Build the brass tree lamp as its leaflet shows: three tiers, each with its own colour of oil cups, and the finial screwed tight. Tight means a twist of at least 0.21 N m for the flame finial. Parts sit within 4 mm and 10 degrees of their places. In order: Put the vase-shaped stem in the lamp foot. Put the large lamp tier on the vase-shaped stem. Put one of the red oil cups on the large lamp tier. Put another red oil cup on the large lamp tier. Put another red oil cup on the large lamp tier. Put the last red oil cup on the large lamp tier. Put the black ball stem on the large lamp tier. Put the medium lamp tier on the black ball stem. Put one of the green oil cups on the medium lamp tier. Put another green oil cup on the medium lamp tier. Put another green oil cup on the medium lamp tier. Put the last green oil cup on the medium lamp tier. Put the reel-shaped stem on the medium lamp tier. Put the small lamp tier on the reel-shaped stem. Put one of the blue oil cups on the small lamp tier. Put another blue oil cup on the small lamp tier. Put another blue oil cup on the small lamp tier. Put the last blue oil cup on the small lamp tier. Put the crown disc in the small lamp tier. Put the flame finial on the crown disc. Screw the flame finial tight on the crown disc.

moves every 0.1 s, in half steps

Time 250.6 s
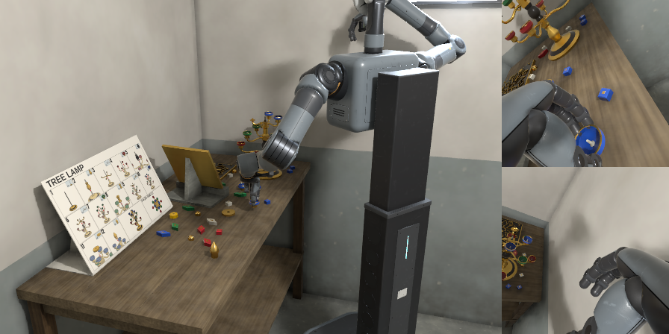C520 R616538772499600500436499577058t517510623i527584624m506584624r487540566e700548736 L499685683500600501492501400032t516477623i526428625m506429624r487458557e518602580

L497430563e482516527
L495430576
L493428580
L494428578
L494428578
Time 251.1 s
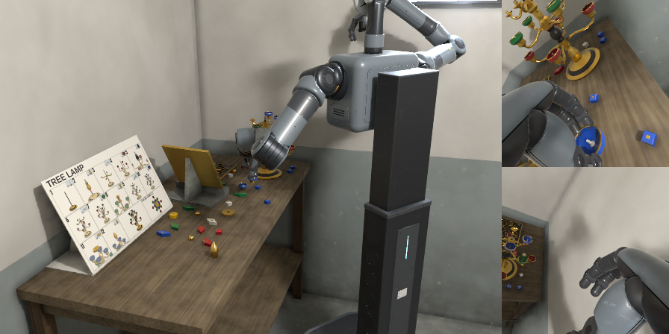C520 R616538772499600500436499577058t517510623i527584624m506584624r487540566e700548736 L498666703500600500491500400032t516477623i526428625m506429624r487458557e510607591

L496428579
L496428579
L496428579
L496428579502498501500
L496430579
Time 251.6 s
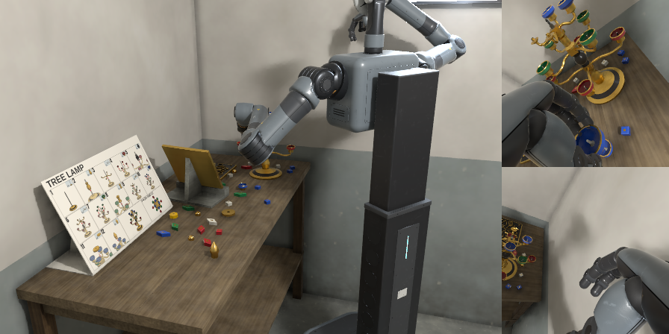C520 R616538772499600500436499577058t517510623i527584624m506584624r487540566e700548736 L497646724500600500491500400032t516477623i526428625m506429624r487458557e499609611

L497430581
L497432581t503482496r500499499
L497436584501500498500
L496438586
L500440588
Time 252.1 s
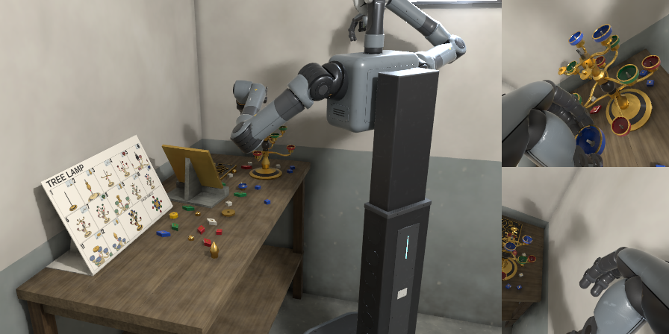C520 R616538772499600500436499577058t517510623i527584624m506584624r487540566e700548736 L496628747500600500491500400032t517477623i526428625m506429624r486457556e493606636

L501444590
L502452593
L503460596
L505468599
L509478601
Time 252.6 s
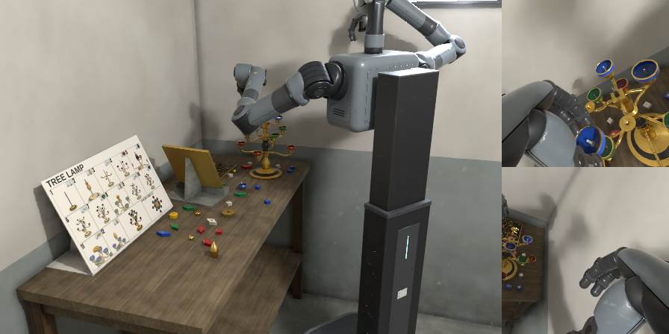C520 R616538772499600500436499577058t517510623i527584624m506584624r487540566e700548736 L497616773500600499491499400032t517477623i526428625m506429624r486457556e494597664

L510492595
L510502581
L509508561
L506510541
L501508521
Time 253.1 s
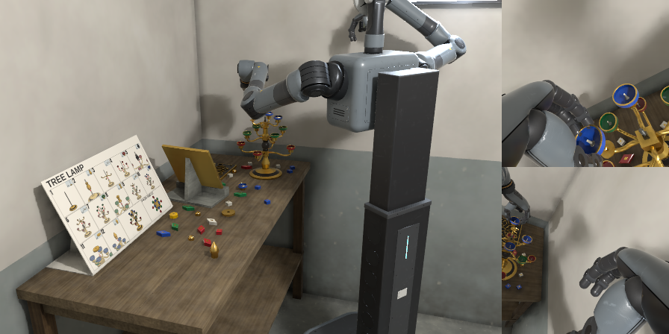C520 R616538772499600500436499577058t517510623i527584624m506584624r487540566e700548736 L500616793500600499491499400032t517477623i526428625m506429624r486457556e502589681

hold
hold
L501500498
hold
L500508500501500498500
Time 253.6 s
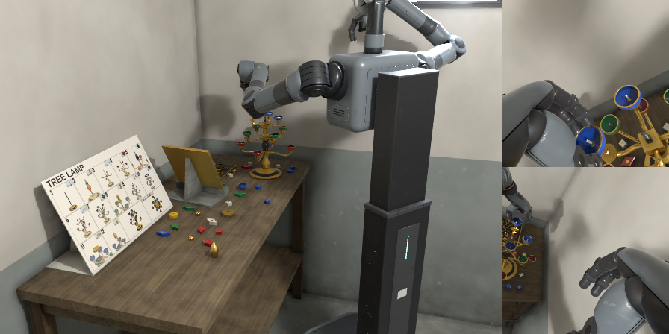C520 R616538772499600500436499577058t517510623i527584624m506584624r487540566e700548736 L500616793499600500491500400032t517477623i526428625m506429624r486457556e502589682

L499518497502500496500
L499524497
L499524497501500498500
L499522497501500498500
L500518500
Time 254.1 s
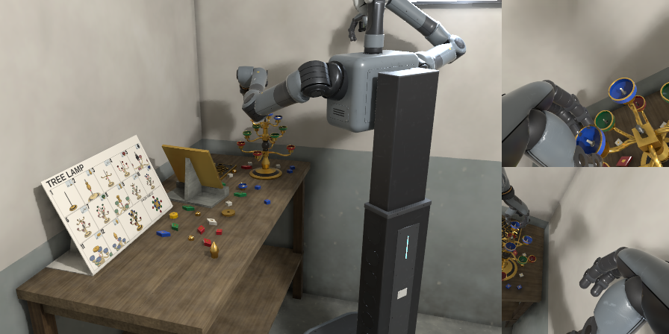C520 R616538772499600500436499577058t517510623i527584624m506584624r487540566e700548736 L499622793502600501491501400032t517477623i526428625m506429624r486457556e503591680

L502514501
L503512499
hold
hold
L500500500t502486497i499509498m500505499
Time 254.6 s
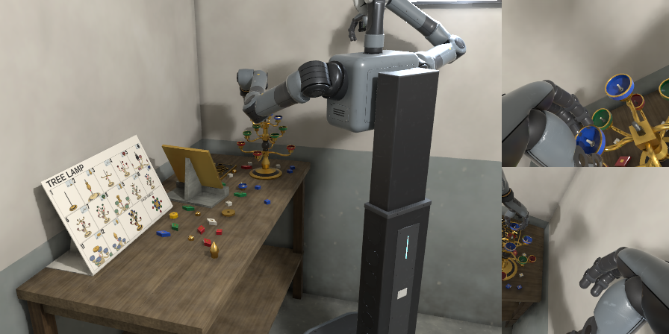C520 R616538772499600500436499577058t517510623i527584624m506584624r487540566e700548736 L499625793502600502491502400032t517477623i526428625m506429624r486457556e503592680

Lt501495499i500503499m500502499
L500500500t500501500i500499500m500499500
Lt500501500i500499500m500499500
Lt500501500i500498500m500498500
Lt500502500i500498500m500498500
Lt500505500i500495500m500495500r500500501
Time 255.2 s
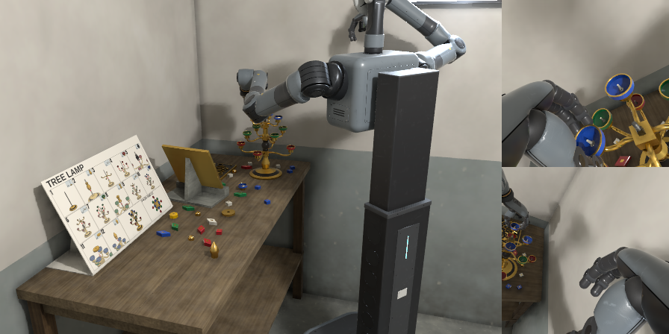C520 R616538772499600500436499577058t517510623i527584624m506584624r487540566e700548736 L499625793502600502491502400037t517480623i526425625m506427624r486457556e503592680

Lt500511500i501491500m500490500r500501505
Lm500491500r500502507
Lr500502507
Lr500501505
L500498500r500501504
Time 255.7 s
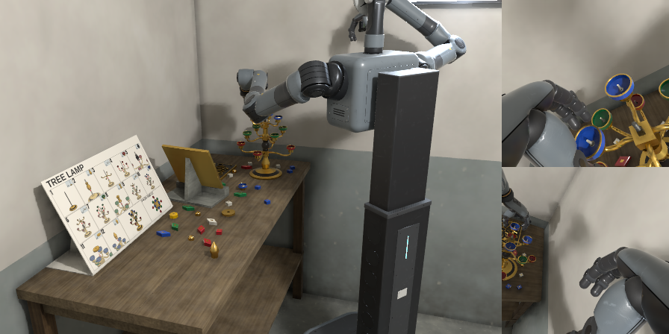C520 R616538772499600500436499577058t517510623i527584624m506584624r487540566e700548736 L500625793502600502491502400057t516490623i527417625m506417624r487460564e503592680

L500484500r500500502
L498464499
L484450492500496500500
L464448479500490500500
L438466464500486500500
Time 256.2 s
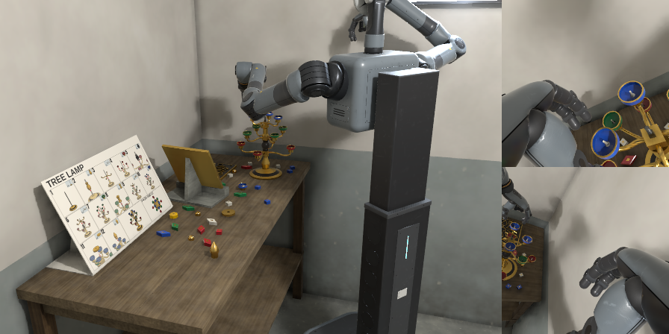C520 R616538772499600500436499577058t517510623i527584624m506584624r487540566e700548736 L496615791502600502495502400058t516491623i527416625m506416624r487460566e500590679

L422490451500484500500
L427524440499484502500
L446552434497484501500
L469570433498484499500
L486578435500484500500
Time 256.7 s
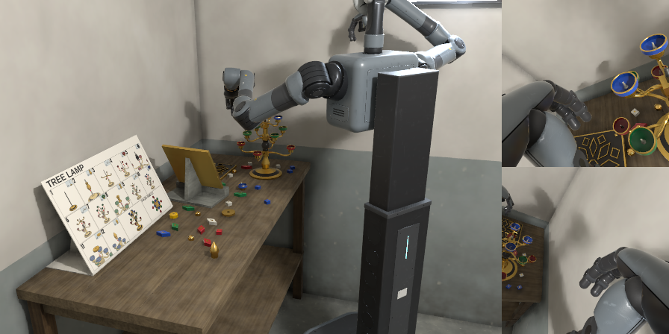C520 R616538772499600500436499577058t517510623i527584624m506584624r487540566e700548736 L480623775501600501510501401058t516491623i527416625m506416624r487460566e494597664

L497584436499484502500
L503586437499484502500
L507588438497484501500
L509588439498484499500
L509588442500484500500
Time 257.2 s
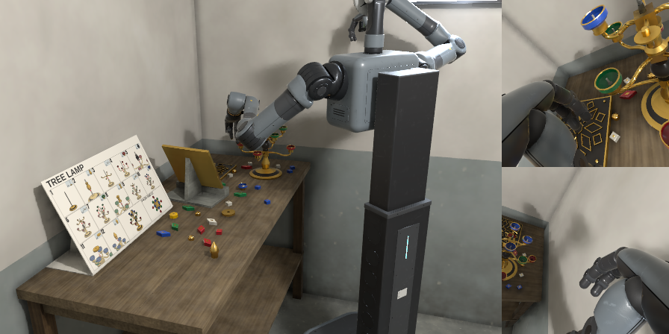C520 R616538772499600500436499577058t517510623i527584624m506584624r487540566e700548736 L480647758501600501525501403058t516491623i527416625m506416624r487460566e498610646

L512590441499484502500
L514588442497484501500
L511586443498484499500
L510584449500484500500
L508578459499486502500
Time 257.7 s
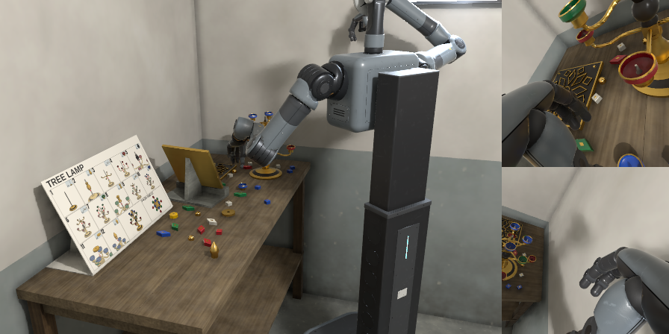C520 R616538772499600500436499577058t517510623i527584624m506584624r487540566e700548736 L483670743500600500540500408058t516491623i527416625m506416624r487460566e507619631

L506562471499490502500
L504546484500494500500
L501526494500496500500
L501510498
hold
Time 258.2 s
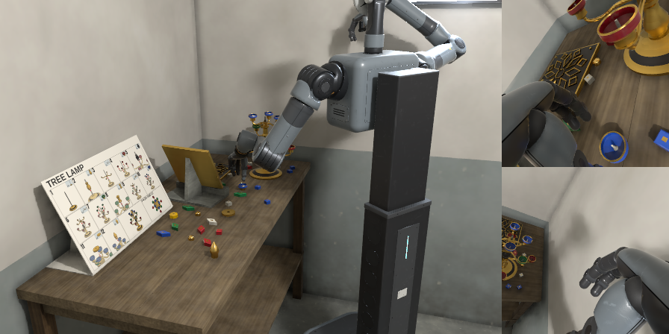C520 R616538772499600500436499577058t517510623i527584624m506584624r487540566e700548736 L484681739500600500545500411058t516491623i527416625m506416624r487460566e511622629

hold
L505510503
L509522505
L512532508
L512536508t500496500i500503500m500502500
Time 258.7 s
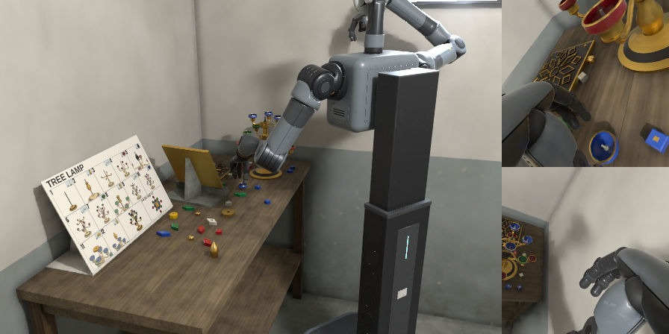C520 R616538772499600500436499577058t517510623i527584624m506584624r487540566e700548736 L486686740500600500545500411058t516491623i527417625m506416624r487460566e513624630

L509534505t500491500i499508500m500508500
L505530503t500488500i499512500m500512500
L502522501t500488500i499511500m500512500
L500514500t501496500i500502500m500501500
L500508500t501490498i500504499m500502499r500500498
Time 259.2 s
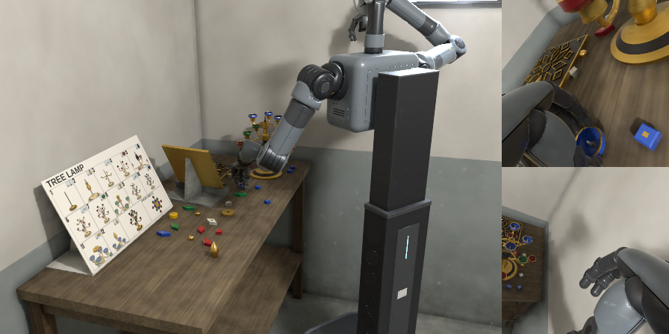C520 R616538772499600500436499577058t517510623i527584624m506584624r487540566e700548736 L487692741500600500545500411036t517479624i526427625m506427624r487460566e515625633

Lt502483496i499507498m500505498r500500497
L500500500t501483496i499509498m500507498
Lt502483496i499512498m500509498r500500497
Lr500500497
hold
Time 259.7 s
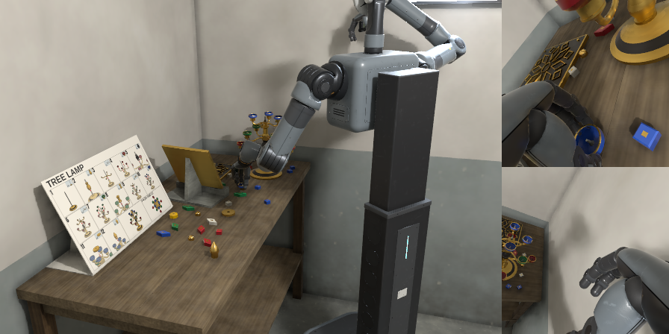C520 R616538772499600500436499577058t517510623i527584624m506584624r487540566e700548736 L487693741500600500545500411032t516477623i526428625m506429624r487460561e516625633

Lr500500497
hold
hold
L500480500r500499498
L500458500e483490489
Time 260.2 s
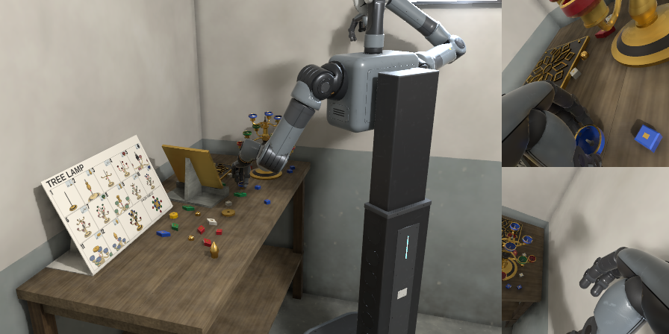C520 R616538772499600500436499577058t517510623i527584624m506584624r487540566e700548736 L487690741500600500545500411032t516477623i526428625m506429624r487459558e515625632

L501436503
L502420505r500499499
L503406511
L507400517
L509400522
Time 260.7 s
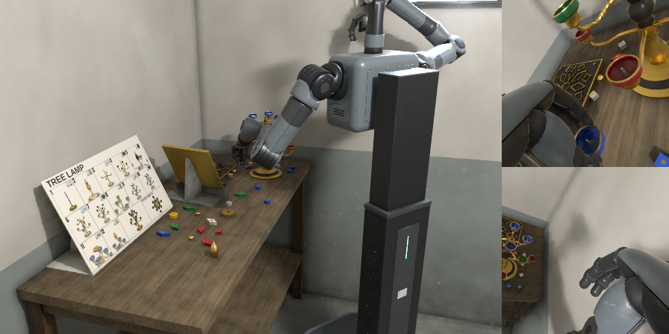C520 R616538772499600500436499577058t517510623i527584624m506584624r487540566e700548736 L488666744500600500545500411032t516477623i526428625m506429624r486458557e510621631

L510402525
L510402528
L514402530
L515404532
L518406536e480476553
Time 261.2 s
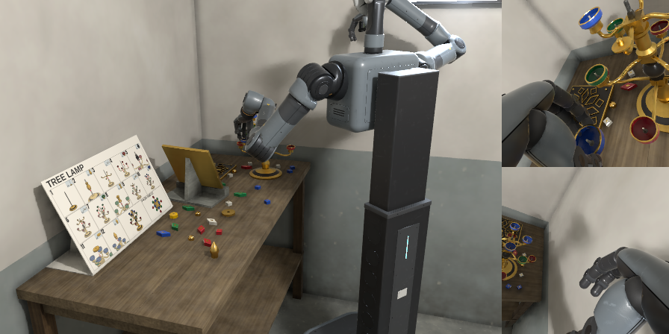C520 R616538772499600500436499577058t517510623i527584624m506584624r487540566e700548736 L491640751500600500545500411032t516477623i526428625m506429624r486458557e505617641

L524410541
L528414546
L538424553
L544434559
L549454559
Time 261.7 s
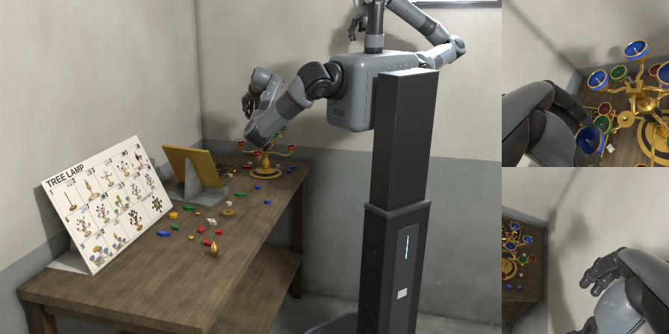C520 R616538772499600500436499577058t517510623i527584624m506584624r487540566e700548736 L501619765499600499545500411032t516477623i526428625m506429624r486458557e503610660

L549472554
L539484542503500499500
L526494529
L512498513
L505498503
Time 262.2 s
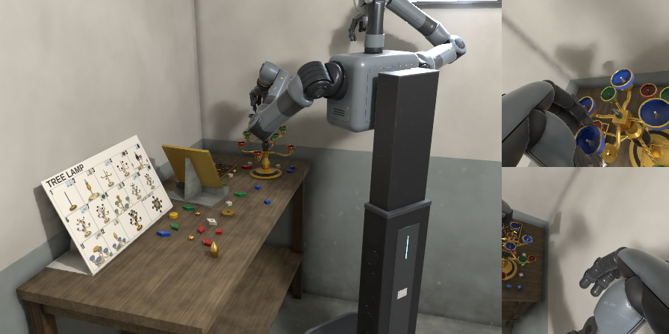C520 R616538772499600500436499577058t517510623i527584624m506584624r487540566e700548736 L509616774500600500545500411032t516477623i526428625m506429624r486458557e507607670

hold
hold
L500510500501500498500
L501520498504500497500
L502526496
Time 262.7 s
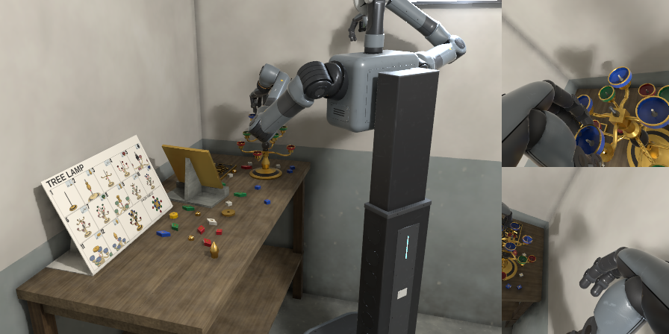C520 R616538772499600500436499577058t517510623i527584624m506584624r487540566e700548736 L510619774501600502545501411032t516477623i526428625m506429624r486458557e508608669

L502526496
L501522498501500498500
L500518500
L500516500
L500514500
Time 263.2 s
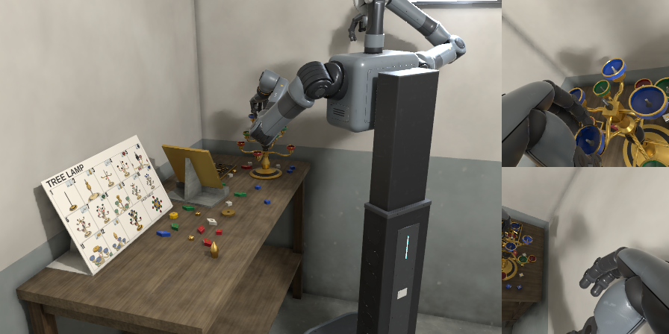C520 R616538772499600500436499577058t517510623i527584624m506584624r487540566e700548736 L510625773502600502545501411032t516477623i526428625m506429624r486458557e508611666

hold
hold
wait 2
Lt501491499i500506499m500504499
L500500500t500499500i500500501m500501500
Lt500501500i500499500m500499500
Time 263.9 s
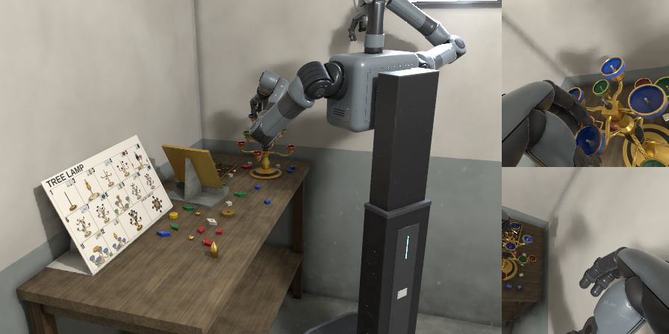C520 R616538772499600500436499577058t517510623i527584624m506584624r487540566e700548736 L510625773502600502545501411034t516478623i526427625m506429624r486458557e509611666

Lt500501500i500498500m500498500
L500500500t500502500i500498500m500498500
Lt500502500i500497500m500497500
Lt500508500i501492499m500492500r500501504
Lt501510500i501491499m500490500r500501505
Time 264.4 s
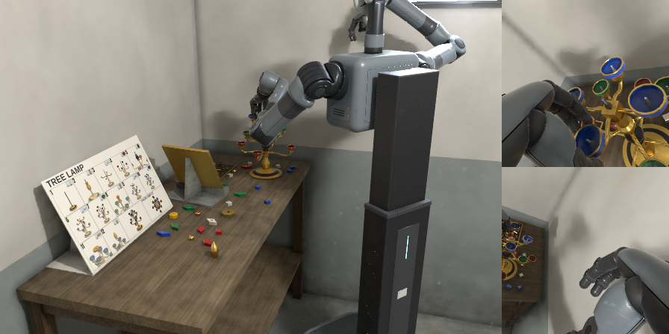C520 R616538772499600500436499577058t517510623i527584624m506584624r487540566e700548736 L510625773502600502545501411046t516484623i527421625m506422624r487458559e509611666

Lr500501505
Lr500501505
Lr500501505
L500496500
L500478500
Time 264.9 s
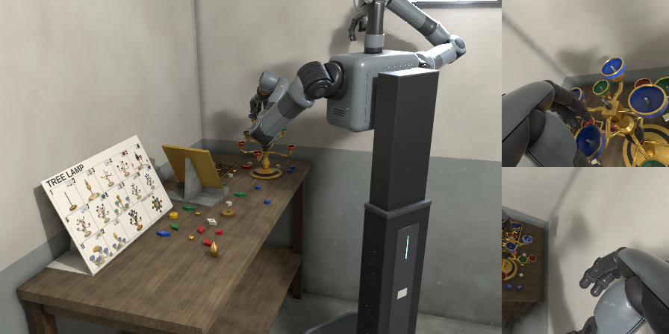C520 R616538772499600500436499577058t517510623i527584624m506584624r487540566e700548736 L510624773502600502545501411057t517490623i527416624m506416624r487460566e509611666

L497458496
L488448476
L474454451e473494473
L462480425499500502500
L458512407t500502500i500498500m500498500
